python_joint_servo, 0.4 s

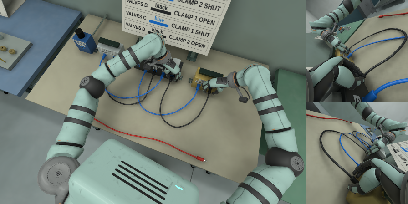R joints 93 58 -61 71 146 -91 -30, 621 -165 44, 0 0 -100, 2 100 0, 25, tips 13 21 104, 20 58 105, 5 58 105. L joints 97 36 -53 61 133 -94 -20, 629 25 48, 0 0 -100, 2 100 0, 5, tips 15 -31 104, 19 -48 105, 8 -49 105. Torso joints 127. Base. Camera 245 -18 687, 35 12 -93, 33 -94 0
right.servo_j([1.631, 1.005, -1.058, 1.237, 2.540, -1.594, -0.518])
right.gripper.move(0.025)
right.move_thumb(0.013, 0.021, 0.104)
right.move_index(0.020, 0.058, 0.105)
right.move_middle(0.005, 0.058, 0.105)
left.servo_j([1.686, 0.629, -0.920, 1.064, 2.316, -1.637, -0.352])
left.gripper.move(0.005)
left.move_thumb(0.015, -0.031, 0.104)
left.move_index(0.019, -0.048, 0.105)
left.move_middle(0.008, -0.049, 0.105)
torso.move(0.127)
base.move(0.000, 0.000, 0.000)

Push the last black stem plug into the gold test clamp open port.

right.servo_j([1.632, 1.000, -1.059, 1.226, 2.541, -1.598, -0.520])
right.move_index(0.019, 0.059, 0.105)
right.move_middle(0.006, 0.059, 0.105)
left.servo_j([1.688, 0.621, -0.920, 1.041, 2.311, -1.638, -0.364])
left.gripper.move(0.000)
left.move_thumb(0.015, -0.061, 0.088)
left.move_index(0.017, -0.031, 0.097)
left.move_middle(0.004, -0.033, 0.096)
